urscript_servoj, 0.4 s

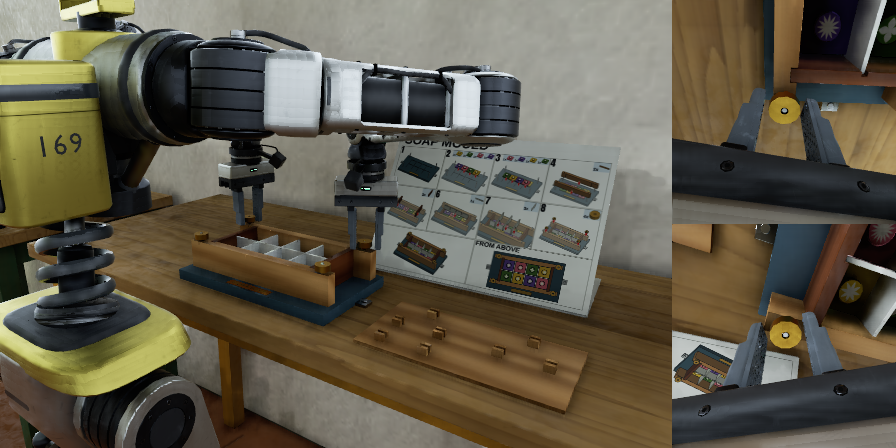R joints 84 39 -97 104 83 -81 -145, 429 -148 930, 0 0 -100, -50 86 0, 34. L joints 107 32 -127 104 -81 60 145, 426 146 930, 0 0 -100, -98 17 0, 34. Torso joints 460. Base. Camera -335 -616 1233, 78 55 -29, 57 -82 0
servoj([1.4739, 0.6890, -1.6958, 1.8116, 1.4491, -1.4115, -2.5310]) # right
rq_move(175) # right
servoj([1.8755, 0.5531, -2.2213, 1.8197, -1.4119, 1.0474, 2.5331]) # left
rq_move(175) # left
set_torso([0.460])
set_base([0.000, 0.000, 0.0000])

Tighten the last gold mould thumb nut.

servoj([1.4763, 0.6896, -1.6976, 1.8129, 1.4499, -1.4085, -2.8514]) # right
rq_move(254) # right
servoj([1.8841, 0.5489, -2.2322, 1.8222, -1.4062, 1.0360, 2.8543]) # left
rq_move(254) # left
set_base([0.000, 0.000, 0.0003])
